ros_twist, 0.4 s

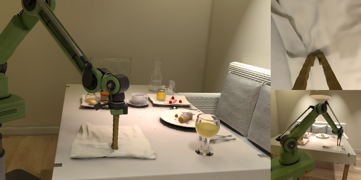R 78 -831 18, -2 -2 -100, 71 70 -3, 7. Camera -790 -1472 499, 82 53 -22, 55 -83 6

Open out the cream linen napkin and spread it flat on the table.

twist: {linear: {x: -0.015, y: -0.013, z: 0.001}, angular: {x: 0.00, y: 0.00, z: 0.00}}
gripper: {position: 0.030}
